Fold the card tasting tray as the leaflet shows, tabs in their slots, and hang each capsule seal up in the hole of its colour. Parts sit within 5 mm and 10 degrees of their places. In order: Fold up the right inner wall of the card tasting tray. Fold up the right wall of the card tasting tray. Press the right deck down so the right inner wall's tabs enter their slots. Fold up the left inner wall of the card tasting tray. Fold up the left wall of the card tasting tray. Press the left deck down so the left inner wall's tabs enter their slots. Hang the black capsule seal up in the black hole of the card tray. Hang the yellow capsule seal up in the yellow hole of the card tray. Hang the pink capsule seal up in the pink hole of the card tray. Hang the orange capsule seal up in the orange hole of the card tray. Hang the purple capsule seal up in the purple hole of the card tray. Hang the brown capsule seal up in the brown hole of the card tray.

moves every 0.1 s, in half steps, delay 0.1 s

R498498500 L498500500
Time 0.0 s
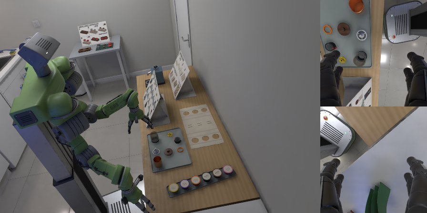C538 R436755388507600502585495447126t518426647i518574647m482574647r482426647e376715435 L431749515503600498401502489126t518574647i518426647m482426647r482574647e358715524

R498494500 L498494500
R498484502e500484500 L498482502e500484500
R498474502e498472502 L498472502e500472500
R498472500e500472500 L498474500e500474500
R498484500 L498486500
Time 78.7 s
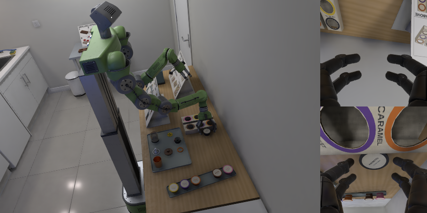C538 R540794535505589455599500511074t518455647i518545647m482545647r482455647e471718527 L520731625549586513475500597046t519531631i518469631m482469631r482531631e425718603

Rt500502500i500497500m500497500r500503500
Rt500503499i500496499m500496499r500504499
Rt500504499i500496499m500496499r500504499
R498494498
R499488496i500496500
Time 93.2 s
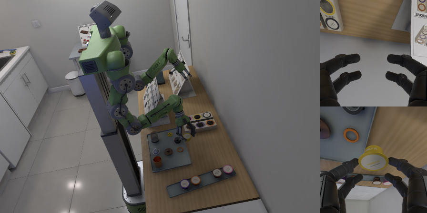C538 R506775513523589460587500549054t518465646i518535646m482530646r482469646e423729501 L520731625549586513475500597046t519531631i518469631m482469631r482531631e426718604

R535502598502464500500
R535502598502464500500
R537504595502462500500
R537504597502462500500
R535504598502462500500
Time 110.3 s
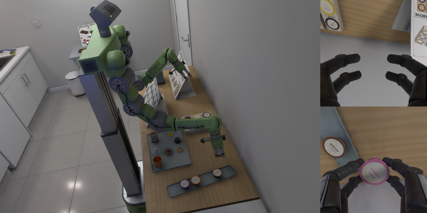C538 R547780478513599500501500600034t518474646i518525646m482526647r482476647e464720495 L520731625549586513475500597046t519531631i518469631m482469631r482531631e426718603

R459496603503504504500
R457498604501504504500
R457498604501504504500
R457498604503504504500
R459498601503504504500
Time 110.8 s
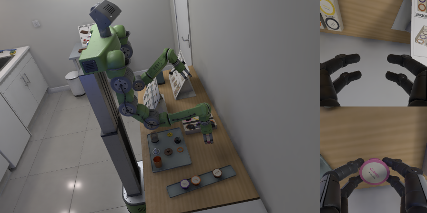C538 R536780506510600499505500600034t518474646i518525647m482526647r482476647e453724504 L520731625549586513475500597046t519531631i518469631m482469631r482531631e426718604

R459500601503504504500
R459500601501504504500
R459502601501504504500
R457502602502504502500
R459502601502504502500
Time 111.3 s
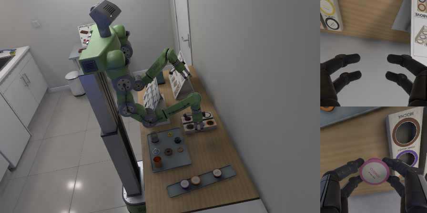C538 R525780534507600499509501600034t518474646i518525647m482526647r482476647e448725510 L520731625549586513475500597046t519531631i518469631m482469631r482531631e426718604

R459504601503504504500
R459506601503504504500
R459508601503504504500
R459510600
R462514591502504502500
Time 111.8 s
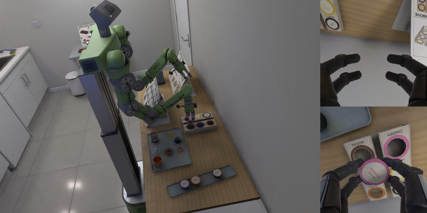C538 R514781561505600499513500599034t518474646i518525647m482526647r482476647e448725518 L520731626549586513475500597046t519531631i518469631m482469631r482531631e426718604

R476510556
R491502520502500502500
hold
hold
hold
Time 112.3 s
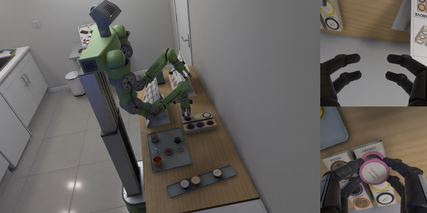C538 R509783574503600499515500599034t518475646i518525647m482526647r482476647e450724523 L520731626549586512475500597046t519531631i518469631m482469631r482531631e426718604

hold
R500498498 L498498498
hold
R500500498 L497498496
hold
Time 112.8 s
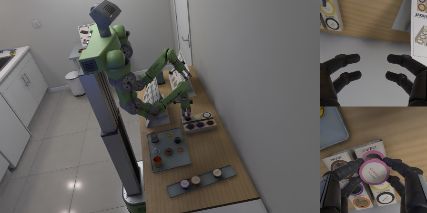C538 R509783574503600500515500599034t518475646i518525647m482526647r482476647e450724523 L520731626549586512475500597046t519531631i518469631m482469631r482531631e426718604

hold
hold
R499514496
R499530496
R497532496
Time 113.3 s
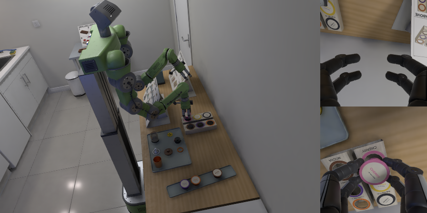C538 R510786574503600500515500599034t518475646i518525647m482526647r482476647e450725523 L520731625549586513475500597046t519531631i518469631m482469631r482531631e426718603

R497524496
R498512498
hold
hold
hold
Rt500499500i500501500m500501500r500499500
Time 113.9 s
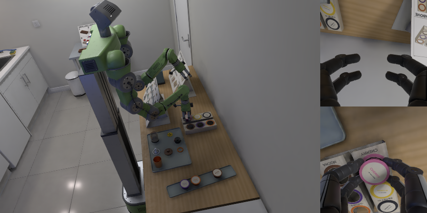C538 R510790574503600500515500599034t518475646i518525647m482526647r482476647e450725523 L520731625549586512475500597046t519531631i518469631m482469631r482531631e426718603

Rt500493500i500507500m500506500r500493500
Rt500487500i500514500m500513500r500486500
Rt500487500i500515500m500514500r500485500
Ri500510500
hold
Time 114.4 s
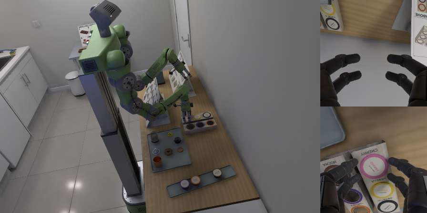C538 R510790574503600500515500599061t518461646i518538647m482538647r482462647e450725523 L520731625549586512475500597046t519531631i518469631m482469631r482531631e426718603

hold
hold
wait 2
R500482498
R501464492
R508456462
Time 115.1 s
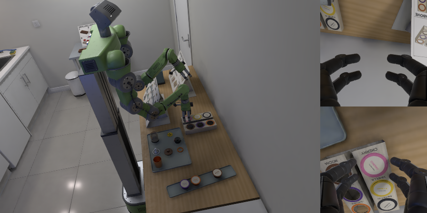C538 R510787573504600500515500599065t518460646i518541647m482541647r482459647e449725522 L520731625549586512475500597046t519531631i518469631m482469631r482531631e426718603

R517458429500498500500
R522468408
R520482398498498498500
R518490396498496498500
R516494394
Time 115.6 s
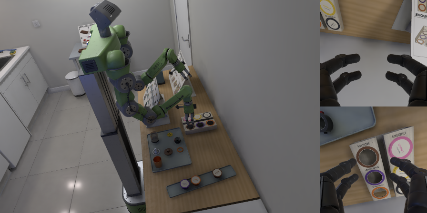C538 R515780553504600500513499599065t518459646i518541647m482541647r482459647e446726515 L520731625549586512475500597046t519531631i518469631m482469631r482531631e426718603

R512496393498498500500
R510498395498498498500
R508500394498496498500
R503502392
R501504392498498498500
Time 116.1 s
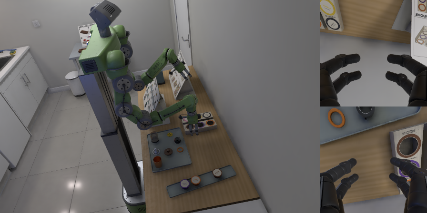C538 R518779524505600501510499600065t518459646i518541647m482541647r482459647e441726507 L520731625549586512475500597046t519531631i518469631m482469631r482531631e426718603

R500504395498498498500
R498504393
R496506393498498500500
R492506394498496500500
R490506394498496498500
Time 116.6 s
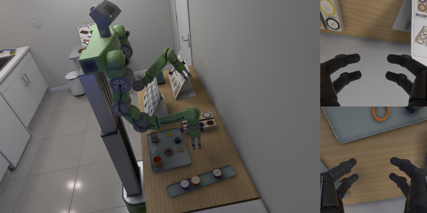C538 R518780496505600501508498600065t518459646i518541647m482541647r482459647e438726503 L520731625549586512475500597046t519531631i518469631m482469631r482531631e426718603

R488508395 L498498500
R486510395498498498500
R484510395
R482510396496498499500
R478512396496496501500
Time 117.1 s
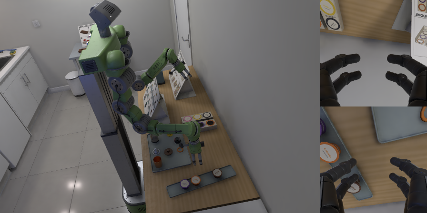C538 R515782468507600501505498600065t518459646i518541647m482541647r482459647e440726499 L520731625549586512475500597046t519531631i518469631m482469631r482531631e426718604

R476514396498496500500
R474522401
R474526411498498498500
R481518444
hold
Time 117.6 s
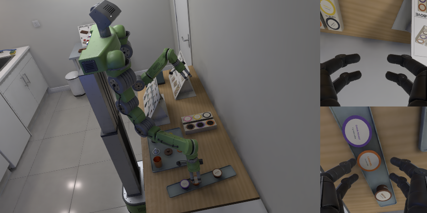C538 R509788442507600501503499600065t518459646i518541647m482541647r482459647e444725491 L520731625549586513475500597046t519531631i518469631m482469631r482531631e426718604

hold
hold
hold
hold
R498498502 L498500502
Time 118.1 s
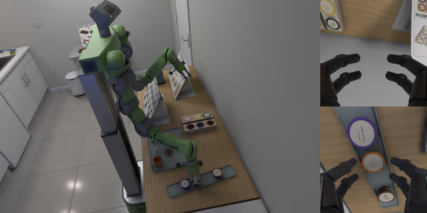C538 R508788442507600500503500600065t518459646i518541647m482541647r482459647e444726490 L520731625549586513475500597046t519531631i518469631m482469631r482531631e426718603

hold
hold
hold
R496518499
R494536499
R496538499
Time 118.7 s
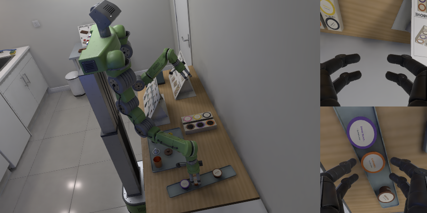C538 R508790442507600500503500600065t518459646i518541647m482541647r482459647e444726490 L520731625549586513475500597046t519531631i518469631m482469631r482531631e426718604

R498530500
R498516500
hold
hold
hold
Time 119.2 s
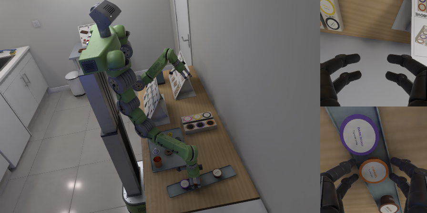C538 R508797441507600500503499600065t518459646i518541647m482541647r482459647e444727490 L520731625549586513475500597046t519531631i518469631m482469631r482531631e426718604

Rt500503500i500497500m500497500r500503500
Rt500509500i500492500m500492500r500508500
Rt500512500i500488500m500488500r500512500
Rt500501500i500498500m500498500r500502500
Rt500502500i500496499m500496499r500504499
Rt500504500i500496500m500496500r500504500
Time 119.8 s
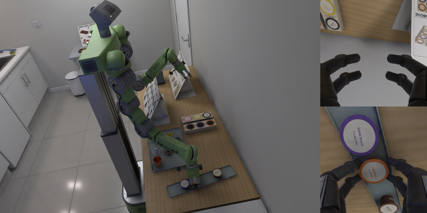C538 R508796441507600500503500600047t518469646i518532647m482532647r482468647e444727490 L520731625549586513475500597046t519531631i518469631m482469631r482531631e426718604

Rt500503500i500496500m500496500r500504500
Rt500502500i500497500m500497500r500504500
Ri500499500m500499500r500501500
Rt500502499i500497499m500497499r500503499
Rt500501500i500499500m500499500r500501500
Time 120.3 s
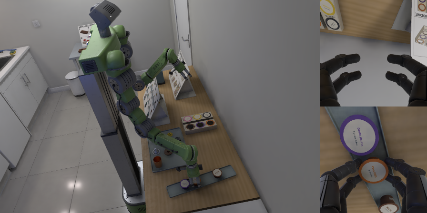C538 R508796441507600500503500600042t518471646i518529646m482529646r482471647e444727490 L520731625549586513475500597046t519531631i518469631m482469631r482531631e426718604

R498492500t500502500i500497500m500497500r500503500
R498480500
R498462500i500497500m500497500r500503500
R498452500t500502500m500497500
R498466502i500499500m500498500
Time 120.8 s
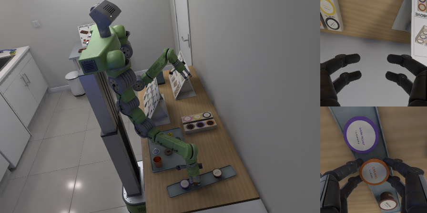C538 R508792441508600500503500600036t518473646i518525646m482526646r482475646e444726490 L520731625549586513475500597046t519531631i518469631m482469631r482531631e426718604

R498486502r500501500
hold
Rm500499500
R501496506
R511480535
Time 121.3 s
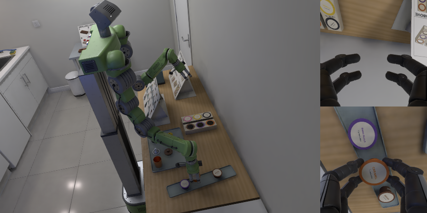C538 R508788441507600500503500600035t518474646i518525646m482525647r482476646e444726490 L520731625549586513475500597046t519531631i518469631m482469631r482531631e426718604

R523464567
R528464589500498500500
R531476596t501500500
R533486598
R533490598502498502500
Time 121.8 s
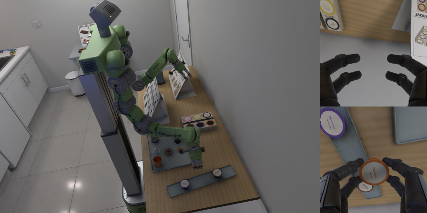C538 R515781461507600499502500600035t519474646i518525646m482525647r482476646e442726496 L520731625549586513475500597046t519531631i518469631m482469631r482531631e426718604

R533492598
R535494598502498500500t499500500
R533496598
R533496598m500500499
R533498598502498500500
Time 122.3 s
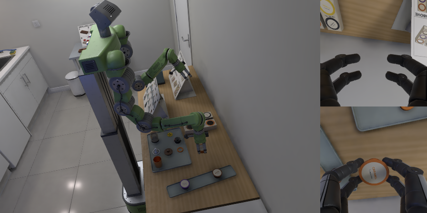C538 R524780488506600500501500600035t518474646i518525646m482525647r482476646e444726500 L520731625549586513475500597046t519531631i518469631m482469631r482531631e426718604

R533498598
R533498598502498500500
R533500598m500500501
R535500598
R533502598502498500500i500502500r500498500
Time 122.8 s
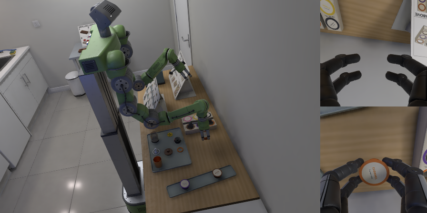C538 R534780515506600500500500600035t518474646i518525646m482526646r482476646e453724506 L520731625549586513475500597046t519531631i518469631m482469631r482531631e426718604

R533502598
R533502598
R533502596
R535504596502498500500
R535510596
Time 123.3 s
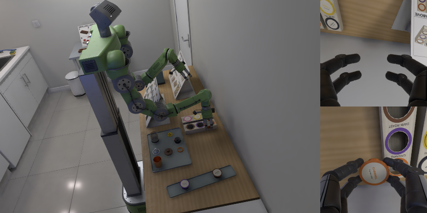C538 R543781541505600500499500600037t518474646i518526646m482526647r482474646e465720515 L520731626549586513475500597046t519531631i518469631m482469631r482531631e426718604

R532512588
R518508554502498498500
hold
hold
hold
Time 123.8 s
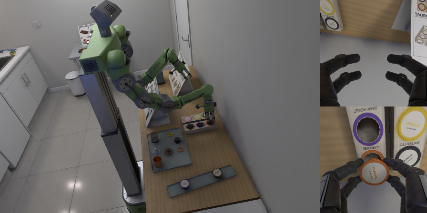C538 R549783557505600500497500600037t518474646i518526646m482526647r482474646e475714525 L520731626549586512475500597046t519531631i518469631m482469631r482531631e426718603

hold
hold
R499500496 L500498498
hold
L497498496
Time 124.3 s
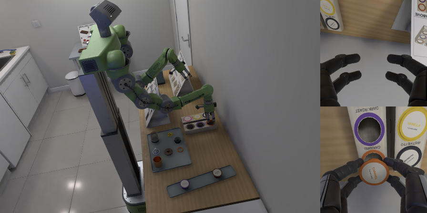C538 R549784556505600500497500600037t518474646i518526646m482526647r482474646e475714524 L520731625549586513475500597046t519531631i518469631m482469631r482531631e426718604

hold
hold
R500514498
R500530498
R500532498
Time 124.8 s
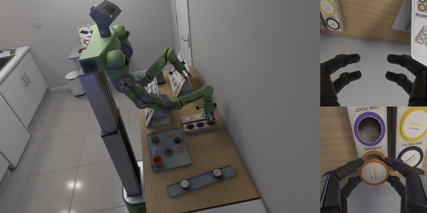C538 R549787556505600500497500600037t518474646i518526646m482526647r482474646e476714525 L520731625549586513475500597046t519531631i518469631m482469631r482531631e426718603

R500522500
R498512498
hold
hold
hold
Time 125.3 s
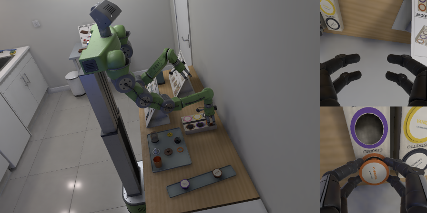C538 R549790556505600500497500600037t518474646i518526646m482526647r482474646e476714525 L520731625549586513475500597046t519531631i518469631m482469631r482531631e426718603

hold
R498500500
hold
R498498500
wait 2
Rt500498500i500501500m500502500r500498500
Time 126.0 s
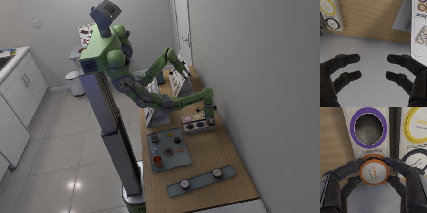C538 R549790556505600500497500600037t518474646i518526646m482526647r482474646e476714525 L520731625549586513475500597046t519531631i518469631m482469631r482531631e426718603

Rt500493500i500507500m500507500r500493500
Rt500488500i500512500m500513500r500488500
Rt500488500i500513500m500513500r500487500
hold
hold
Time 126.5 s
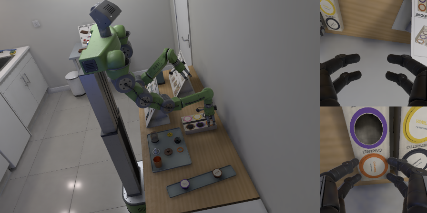C538 R549790556506600500497500600058t518463646i518537646m482537647r482464647e476714525 L520731625549586513475500597046t519531631i518469631m482469631r482531631e426718603

hold
hold
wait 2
R498480498
R495464493500502500500
R480460465500506500500
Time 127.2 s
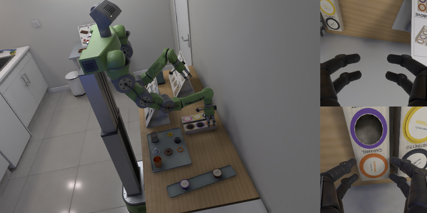C538 R549789556506600500497500600066t518459646i518541646m482541647r482459646e476714525 L520731625549586513475500597046t519531631i518469631m482469631r482531631e426718603

R465466433500510500500
R456476412500514500500
R453486406500514500500
R453494404498514500500
R453498406498514500500
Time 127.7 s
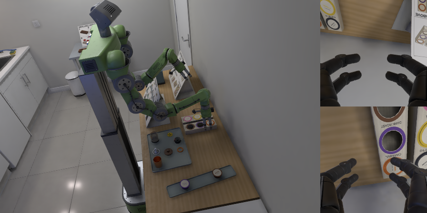C538 R541781539507600501506499600066t518459646i518541646m482541647r482459646e463721515 L520731625549586512475500597046t519531631i518469631m482469631r482531631e426718603

R453500406498514500500
R453502406498514500500
R453502406498514502500
R453502406498514502500
R453504406498514500500
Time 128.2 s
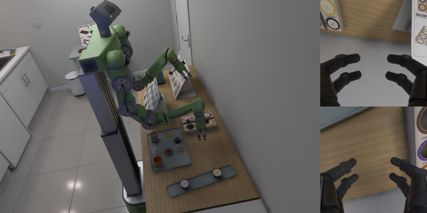C538 R527781511507600500520499598066t518459646i518541646m482541647r482459646e445727505 L520731625549586512475500597046t519531631i518469631m482469631r482531631e426718603

R455504406498514500500
R455504406498514500500
R453504406498514500500
R453506406498514500500
R453506406498514500500
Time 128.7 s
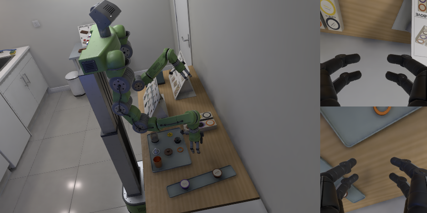C538 R517782489507600499532499595066t518459646i518541646m482541647r482459646e436728502 L520731625549586512475500597046t519531631i518469631m482469631r482531631e426718603

R453506406498514500500
R453506408498514498500
R453508408498514500500
R453510406498512500500
R455510406498514500500
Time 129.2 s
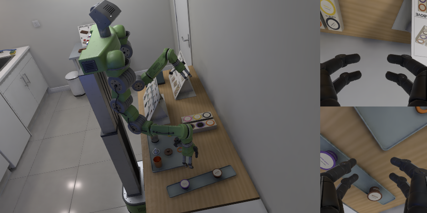C538 R504783464508600498543498590066t518459646i518541646m482541647r482459646e432728501 L520731625549586512475500597046t519531631i518469631m482469631r482531631e426718603

R453512408498514500500
R454516410496514501500
R457520418496512501500
R474514447498508500500
R489506479
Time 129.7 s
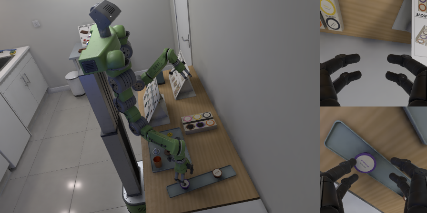C538 R493787440508600497554499584066t518459646i518541646m482541647r482459646e434728497 L520731625549586513475500597046t519531631i518469631m482469631r482531631e426718604

hold
hold
hold
hold
L496500503
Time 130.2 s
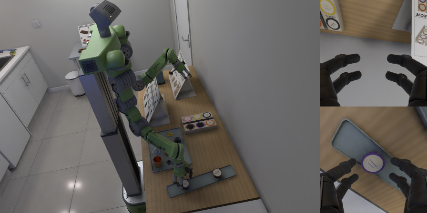C538 R492788437507600496555499584066t518459646i518541646m482541647r482459646e435728496 L520731625549586513475500597046t519531631i518469631m482469631r482531631e426718604

R498498502
L496498503
hold
hold
hold
R498518498
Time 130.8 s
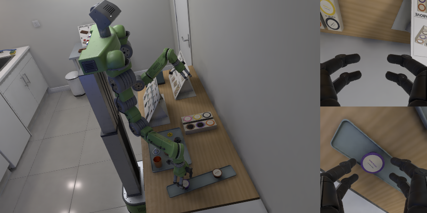C538 R492788437507600496555499583066t518459646i518541646m482541647r482459646e435728496 L520731625549586513475500597046t519531631i518469631m482469631r482531631e426718604

R497534496
R498536498
R496530501
R498518500
hold
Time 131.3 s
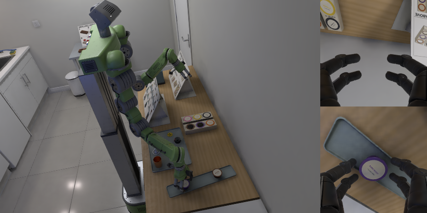C538 R492796437507600496555499584066t518459646i518541646m482541647r482459646e435729496 L520731625549586513475500597046t519531631i518469631m482469631r482531631e426718604

hold
hold
Rt500506500i500494500m500494500r500506500
Rt500511500i500489500m500489500r500511500
Rt500512500i500488500m500488500r500512500
Rt500502500i500496500m500496499r500504500
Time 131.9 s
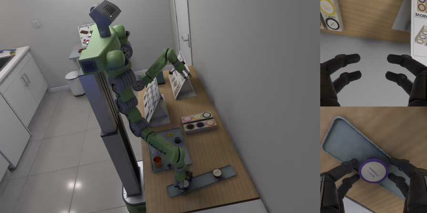C538 R492797437507600496555499583055t518465646i518536646m482536647r482464647e435729496 L520731625549586513475500597046t519531631i518469631m482469631r482531631e426718604

Rt500502500i500496500m500496499r500504500
Rt500502500i500497500m500497500r500503500
Rm500496500
Rm500499500
R498494500t500502499i500497499m500497499r500504499
R498486500i500497499
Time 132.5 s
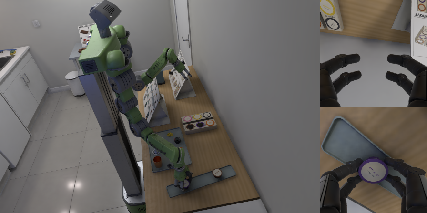C538 R492797437507600496555499583040t518472646i518528646m482528646r482472647e435729496 L520731625549586513475500597046t519531631i518469631m482469631r482531631e426718604

R498472500t500502500
R498454500m500498500
R498456500i500499500r500501500
R498476500t500501500
hold
